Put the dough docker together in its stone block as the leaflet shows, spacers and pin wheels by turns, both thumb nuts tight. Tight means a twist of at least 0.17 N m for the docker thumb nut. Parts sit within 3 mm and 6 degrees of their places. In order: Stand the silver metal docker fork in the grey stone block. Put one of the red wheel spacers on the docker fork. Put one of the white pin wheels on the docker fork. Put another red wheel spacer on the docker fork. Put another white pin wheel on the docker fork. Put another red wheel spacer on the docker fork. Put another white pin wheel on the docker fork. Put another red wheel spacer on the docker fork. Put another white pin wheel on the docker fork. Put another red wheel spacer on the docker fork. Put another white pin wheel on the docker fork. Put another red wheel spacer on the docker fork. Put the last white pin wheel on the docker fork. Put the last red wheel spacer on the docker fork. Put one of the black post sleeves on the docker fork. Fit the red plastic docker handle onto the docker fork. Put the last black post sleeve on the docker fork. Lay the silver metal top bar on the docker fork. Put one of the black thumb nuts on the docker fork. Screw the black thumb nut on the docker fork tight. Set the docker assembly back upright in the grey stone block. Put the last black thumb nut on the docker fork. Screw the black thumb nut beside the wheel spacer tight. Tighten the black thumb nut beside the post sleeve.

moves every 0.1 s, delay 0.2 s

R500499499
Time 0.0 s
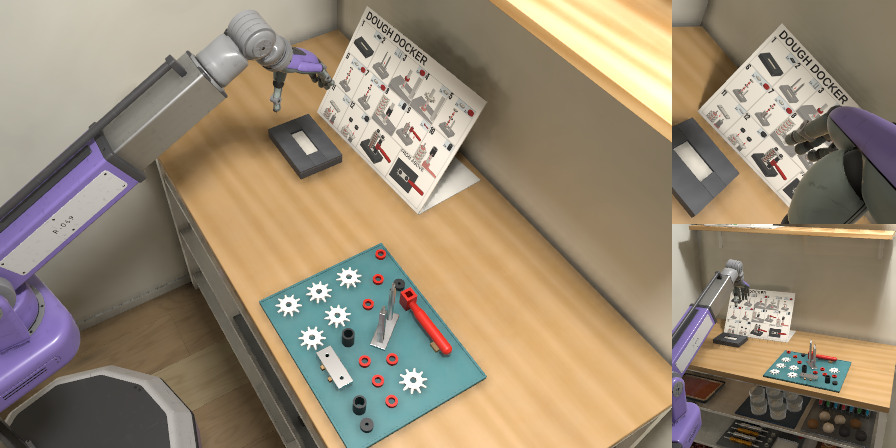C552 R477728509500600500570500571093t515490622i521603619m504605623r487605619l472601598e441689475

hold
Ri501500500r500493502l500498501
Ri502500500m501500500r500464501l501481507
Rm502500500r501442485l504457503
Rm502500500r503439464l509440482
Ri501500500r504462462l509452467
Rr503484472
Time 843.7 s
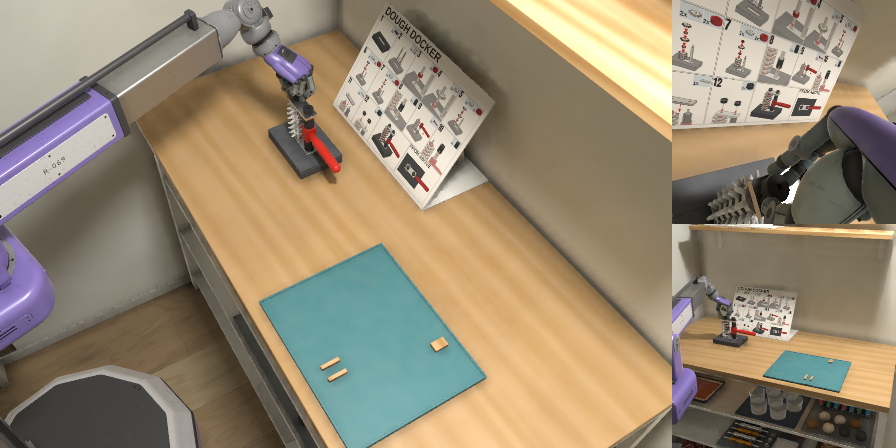C552 R474758544500600500592500462017t514529622i524561623m507562623r492529564l483531557e431709530

R500499500499541501500
R500499500500535501500
R500499499500528501500t504512496
R500499499499517501500
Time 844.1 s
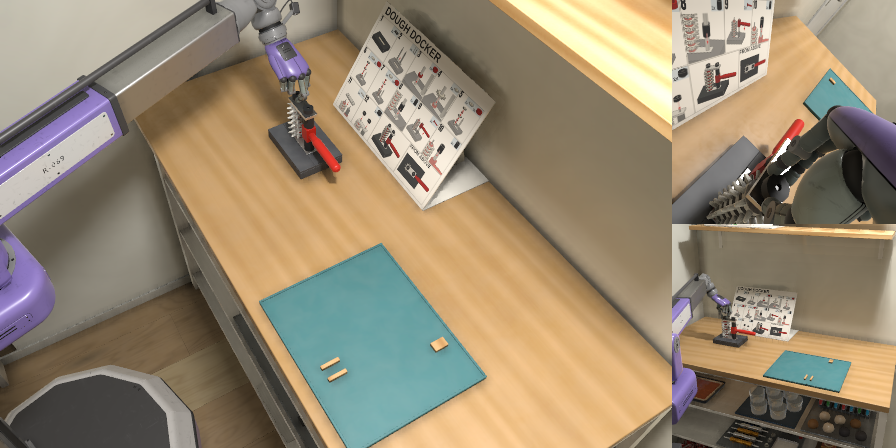C552 R474758544500600500558500418017t514529622i524561623m507562623r492529564l483531557e438709544

R500499499499508501500
hold
R499499499500500500500
hold
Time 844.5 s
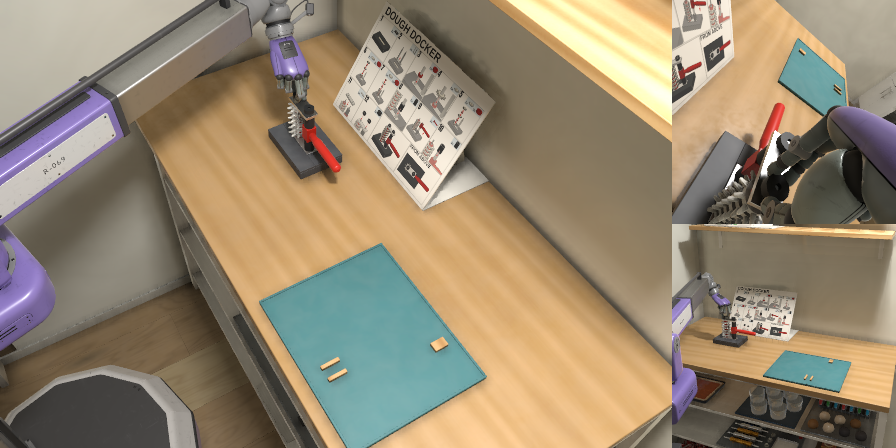C552 R474758544499600499539500408017t515529622i524561623m507562623r492529564l483531557e444709549

Rt502508498i499496499m499496498r500500499
Rt500502500i500499500m500499500r500500499
Rt500499500i500501500m500501500r499500500
Rr499500500
Rt500499500i500501500m500501500r500500499
Rt500499500m500501500r500500499
Rt500496500i500504500m500504500
Rt501494500i500510500m500509500r500500503l500499504
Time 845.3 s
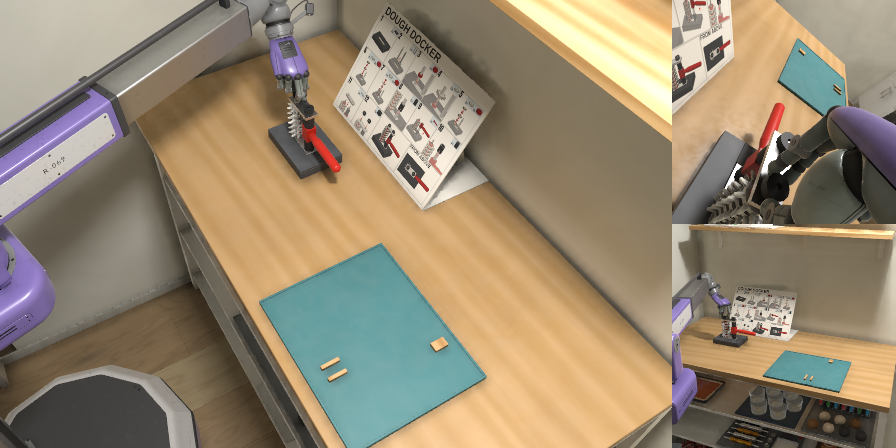C552 R474758544499600499540500408021t514527622i524563623m506563623r492529564l483531557e444709549

Rt501496500i499509500r500499506l500500504
Rt501499500i499505500m500504500r500502509l500501507
Rt500501500r500502507l500500507
Ri500499500r499503507l500501509
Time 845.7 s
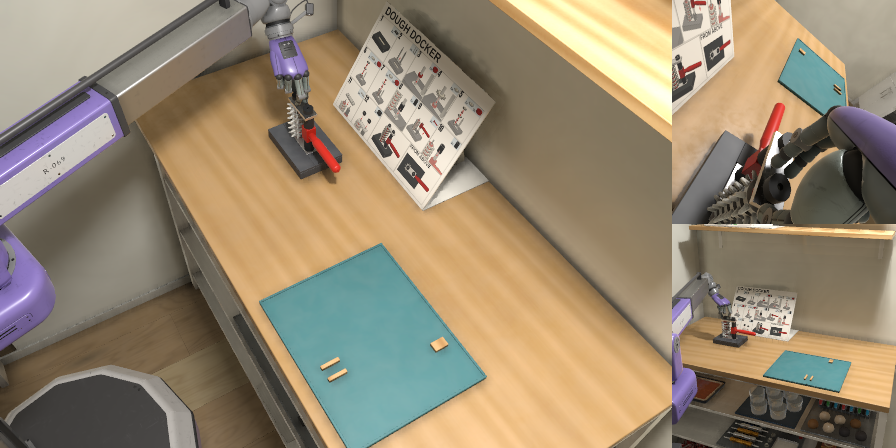C552 R474758544499600499540500408034t515522622i524572623m506572623r492528569l482531560e444709549

hold
Rl500501502
Rl500501502
hold
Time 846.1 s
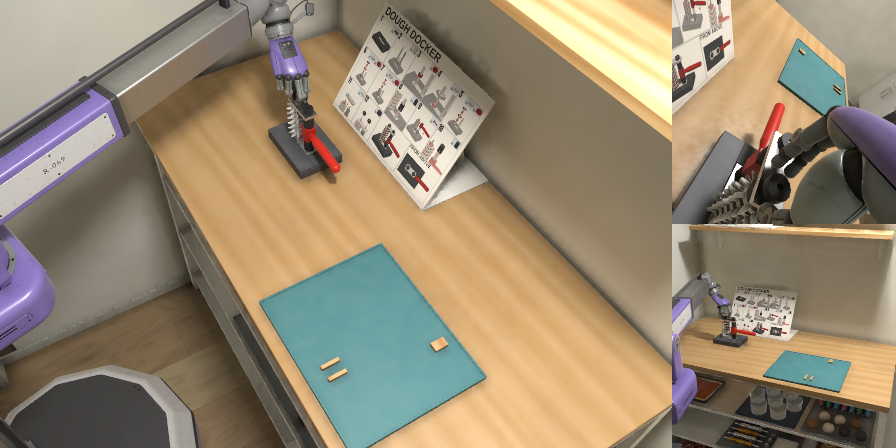C552 R474758544499600499540500408033t515523622i524571623m506572623r491532578l482532569e444709549

hold
R500499499500493500500
R500499499500484500500
R499499499500469500500
R499498499501456500500
R499498498501450500500
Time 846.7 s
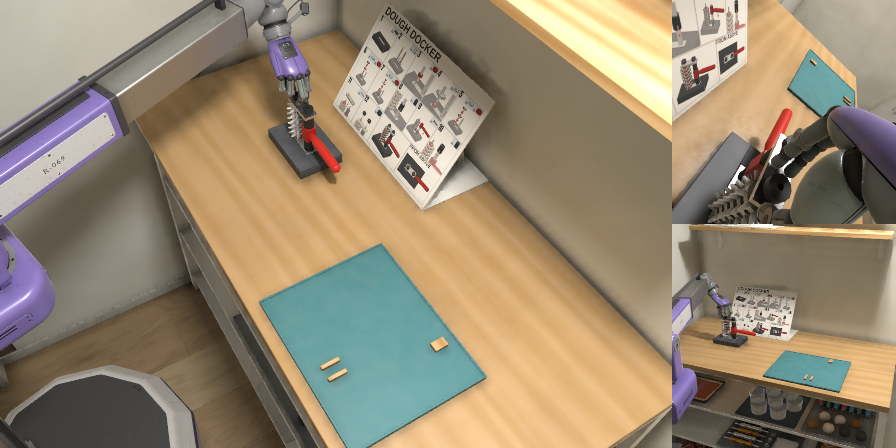C552 R474758544499600499553500415033t515523622i524571623m506572623r491532578l482532570e442709547

R500498498501449499500
R500499498501448499500
R499499498501448499500
R499498498501448500500
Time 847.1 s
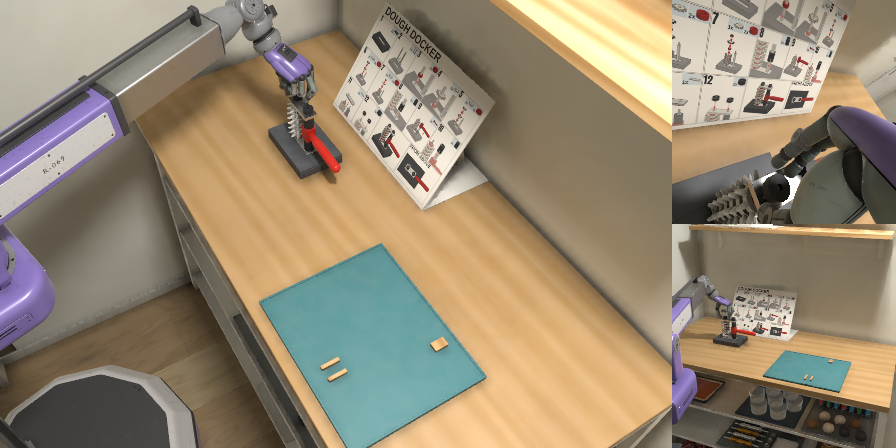C552 R474758544499600499595501468033t515523622i524571623m506572623r491532578l482532570e432709533

R499498498501448500500
R500498498501448500500
R500499498502448500500
R501499498502448500500
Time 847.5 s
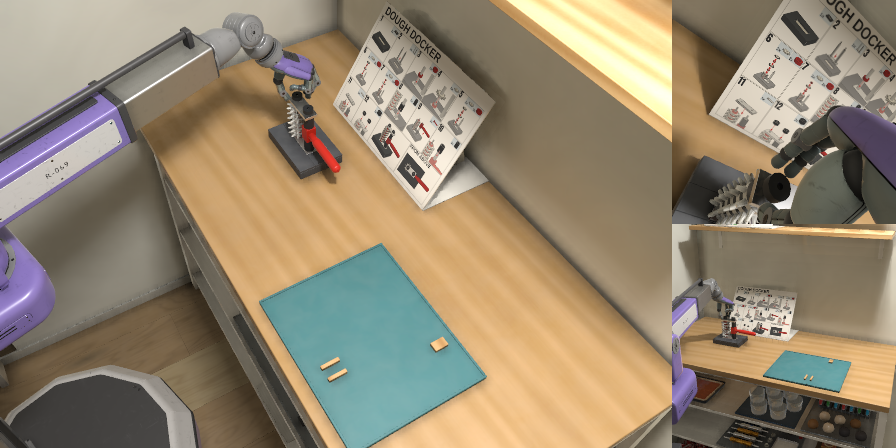C552 R474758544500600498592501540033t515523622i524571623m506572623r491532578l482532570e431709515

R501499498502448500500
R500498498501448500500
R500498499501448501500
R500499499501448501500
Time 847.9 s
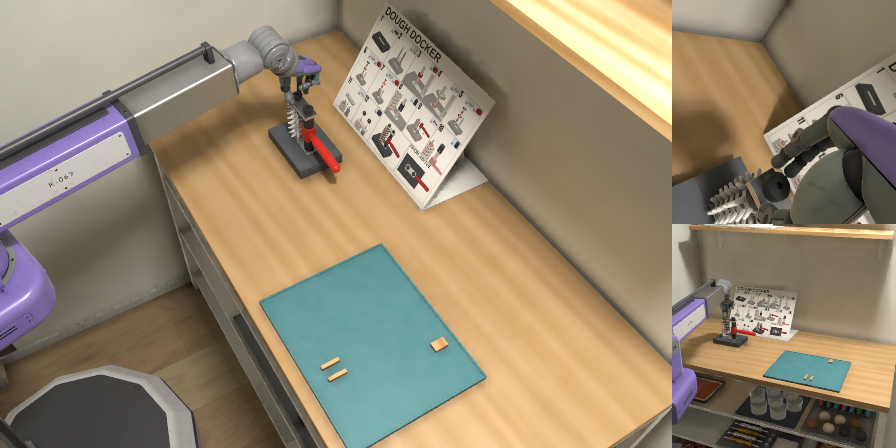C552 R474758544501600498542501591033t515523622i524571623m506572623r491532578l482532570e443709503

R501499499501450501500
R500499499501458501500
R500498499501469502500
R500498498500482502500
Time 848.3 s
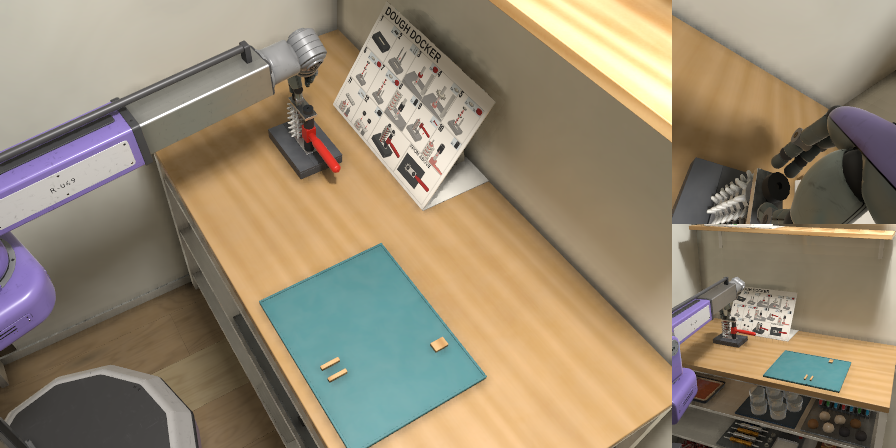C552 R474758544503600500474501597033t515523622i524571623m506572623r491532578l482532570e461709503

hold
hold
hold
Rt500503500i500495500m500496500
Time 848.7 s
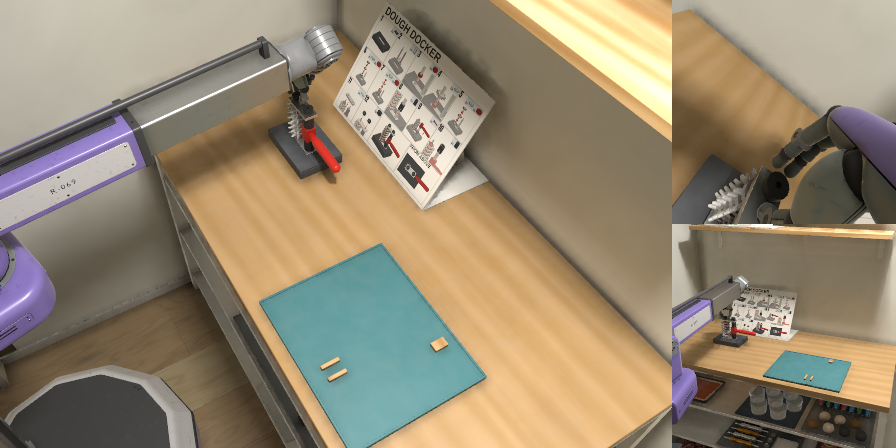C552 R474758544501600500454500589033t515523622i524571623m506572623r491532578l482532570e469709506

Rt500505500i500493500m500494500
Ri500493500m500494500
Rt500504500i500493499m500494500
Rt500504500i500493499m500494500
Rt500504500i500499500m500494500
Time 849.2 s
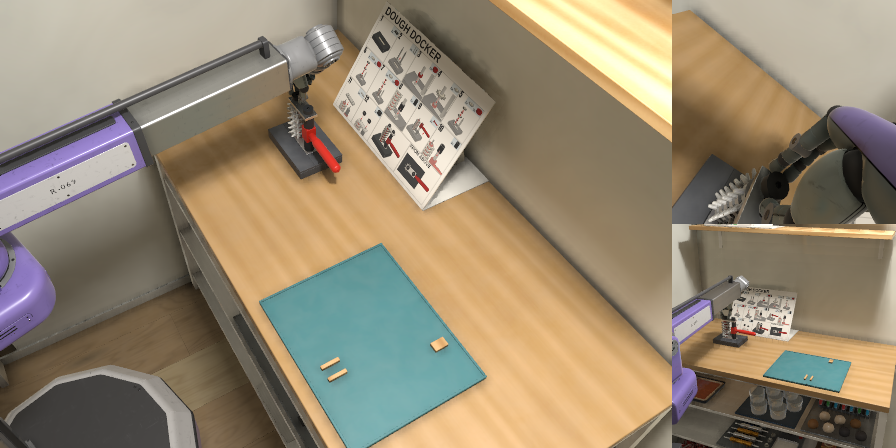C552 R474758544501600500454500589022t515528622i524565623m506566623r491532578l482532570e469709506

Rt500501500i499500500m500499500
Rt500506498i499497499m500497498r500499498l501500500
Rt501509497i499495499m499496497r501499496l501499496
hold
Ri499494499m500494498r500499496l501499496
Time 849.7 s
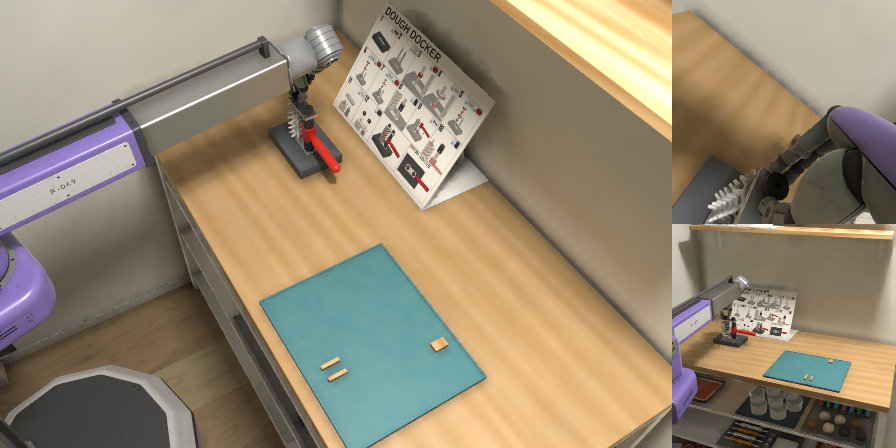C552 R474758544501600500454500589019t515529622i524564623m507563624r491532578l482532570e469709506

Rr500499496l501500496
Rr500499496l501500496
Rt500509498r500499496l501500496
Rm499496498r500499496l501500496
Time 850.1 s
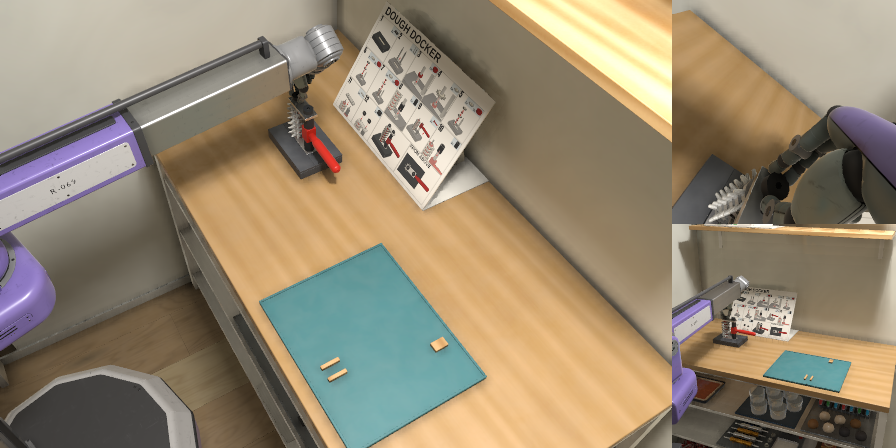C552 R474758544501600500454500589018t515530622i524562623m506562623r492530573l483531564e469709506

R499499499500501500500r500499496
R500499499500507500500r500499496l500500498
R500499499500515500500t501509497r500500496
R500499498500527499500
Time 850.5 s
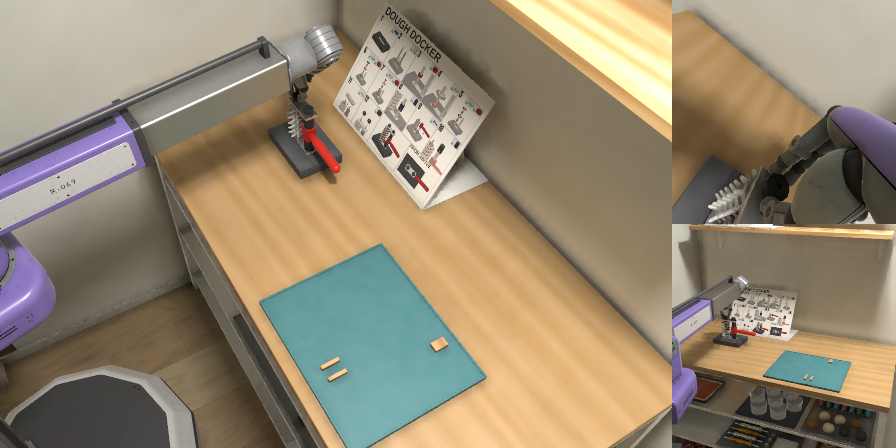C552 R474758544501600500454500589018t515529622i524562623m506562623r492529569l484531559e469709506

R499499499500536499500
R499500498501541499500t503511497m500494498r500500497l501500500
R500500498501541499500t503512496i499494498
R500499498501535499500t503513496m500493498r500500497
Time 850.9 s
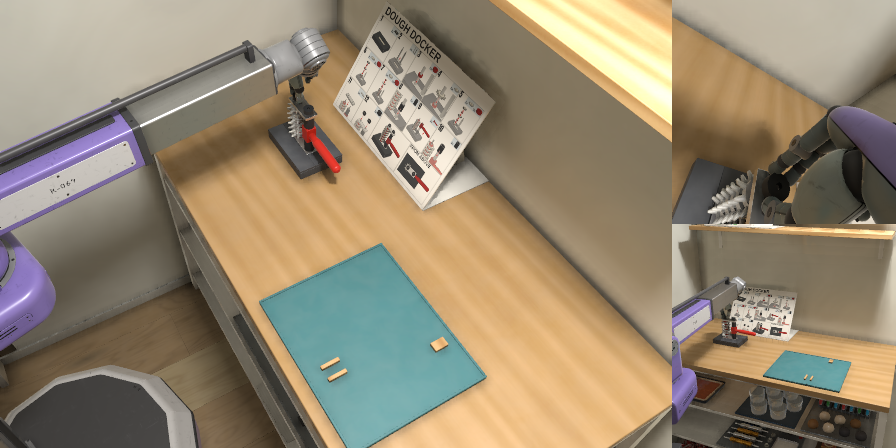C552 R474758544501600499486501599017t514530622i524562623m506562623r492529566l483531558e460709502

R500499499500525499500t502512496i499492498
R500499499500514500500
hold
hold
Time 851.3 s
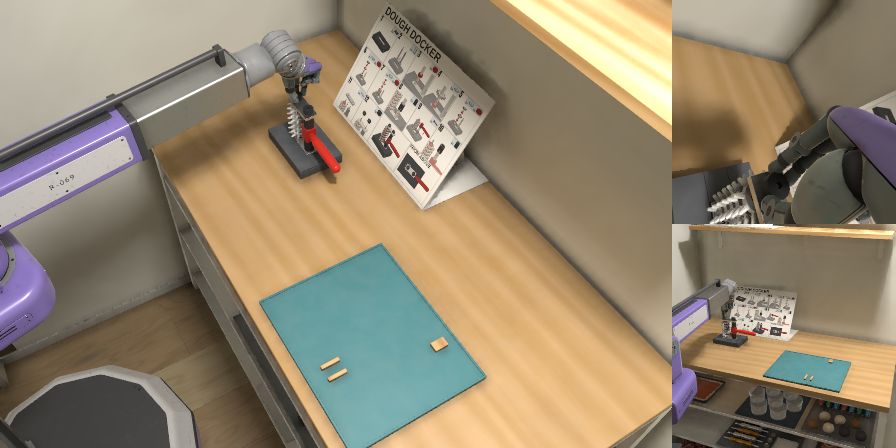C552 R474758544501600500534500594017t515530622i524563623m506562623r492529565l484531557e448709501

hold
R499499499500508499500
R499499499500515500500
R499499499500519500500
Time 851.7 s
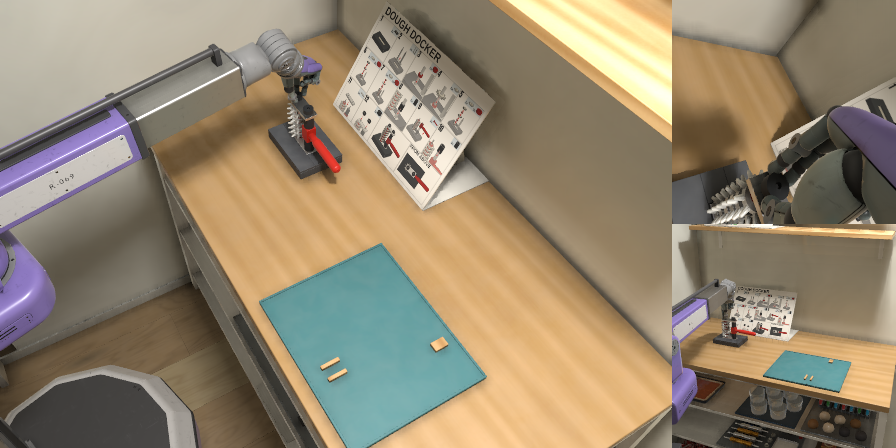C552 R474758544501600500538500592017t515530622i524562623m506562623r492529565l484531557e447709501

R500499499500519500500
R500499499500516499500
R500499499500512499500
R500499499500507500500
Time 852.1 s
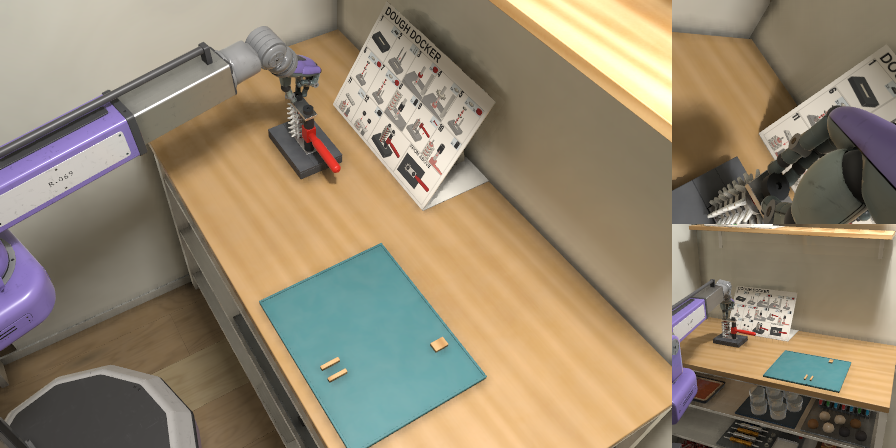C552 R474758544500600500559500581017t514530622i524562623m506562623r492529565l484531557e441709503

hold
hold
hold
R499499499500507500500
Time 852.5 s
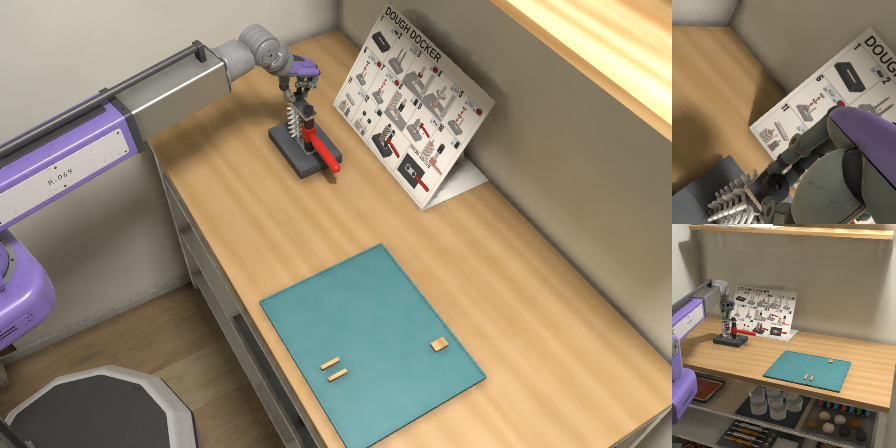C552 R474758544501600499568500574017t514530622i524562623m506562623r492529565l484531557e439709504

R499499499500515500500
R499499499500519500500
R499499499500520500500
R499499499500517499500
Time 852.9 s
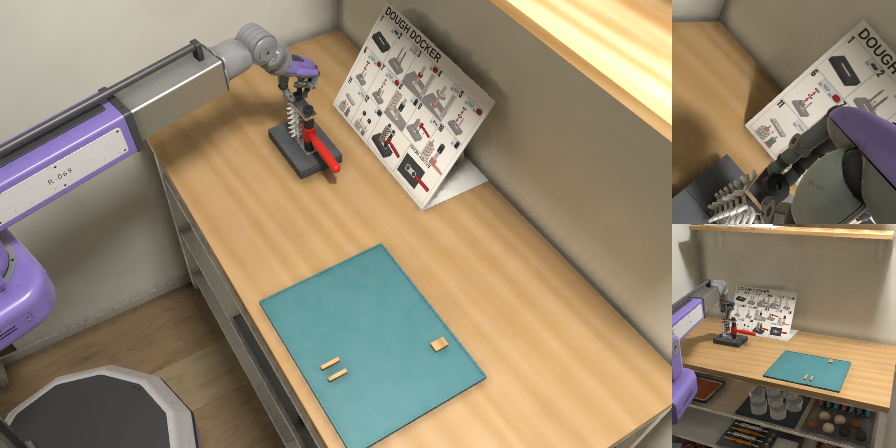C552 R474758544500600499574500567017t514530622i524562623m506562623r492529565l484531557e437709506

R499499499500512499500
R499499499500507500500
Rt504512496
Rt503509498i499495499m500495498
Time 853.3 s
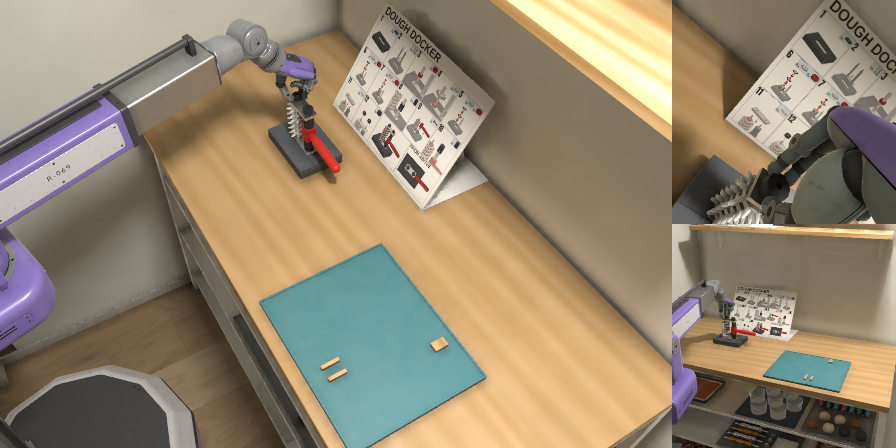C552 R474758544501600500588499548017t514530622i524562623m506562623r492529565l484531557e433710510

hold
Rl500500501
R500499499500504500500
R500499499500511500500
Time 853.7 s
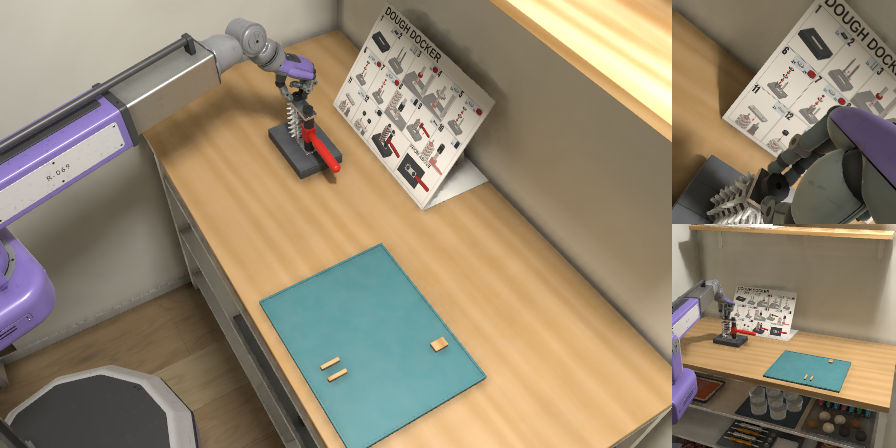C552 R474758544501600499589500546017t515529622i524562623m506562623r492529565l484531557e432709510

R500499499500516500500
R499499499500519500500t503511497i498494499m500494498
R500499499500518500500t503512496i498493498
R500500499500515500500t503513496
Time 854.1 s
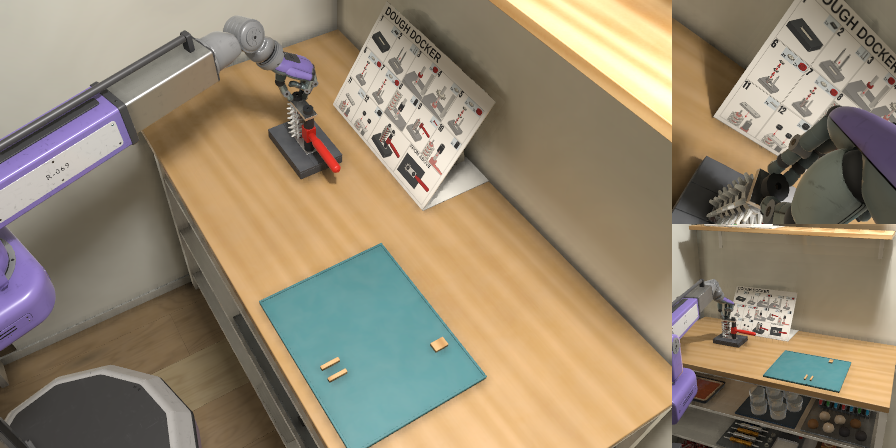C552 R474758544500600499594500534017t515529622i524562623m506562623r492529565l483531557e431709513

R500500499499510500500
hold
hold
hold
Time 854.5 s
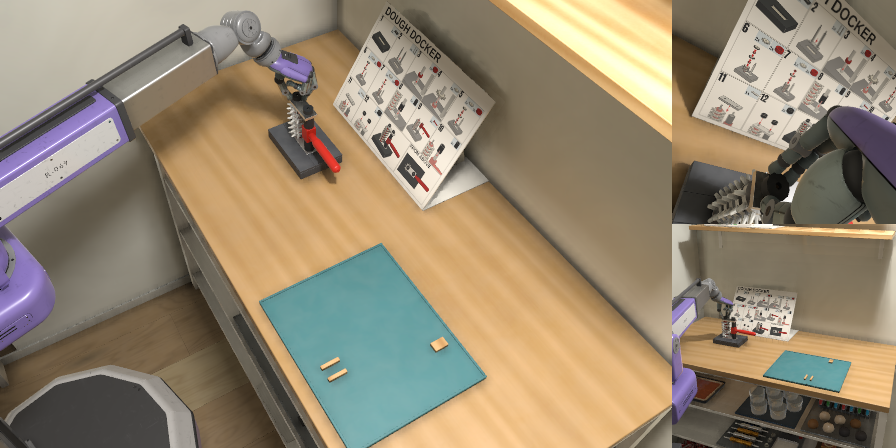C552 R474758544500600499599500514017t515530622i524562623m506562623r492529565l483531557e430709518

R500499499500507500500
R500499499500515500500
R500499499500519500500
R499499499500519499500
